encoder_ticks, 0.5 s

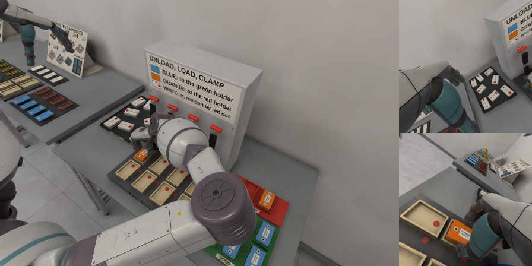R joints -20 137 57 116 132 -40 -40, 631 -36 39, 0 1 -100, 2 100 1, 46, tips 21 25 153, 30 90 155, 5 91 154. L joints 155 57 -57 112 95 -115 55, 557 271 441, 0 0 -100, -100 0 0, 119, tips 21 14 152, 30 -130 154, 6 -130 154. Torso joints 254. Base. Camera 224 -557 795, 62 35 -70, 54 -84 6
1822,3607,2696,3363,3552,1589,1588,46,21,25,153,30,90,155,5,91,154,3817,2695,1398,3320,3129,736,2670,119,21,14,152,30,-130,154,6,-130,154,254,0,0,2048

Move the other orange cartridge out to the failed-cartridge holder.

1845,3605,2714,3355,3572,1554,1595,30,23,43,150,30,77,152,6,84,153,3817,2695,1398,3319,3129,736,2669,119,21,14,152,30,-130,154,6,-130,154,255,0,0,2048
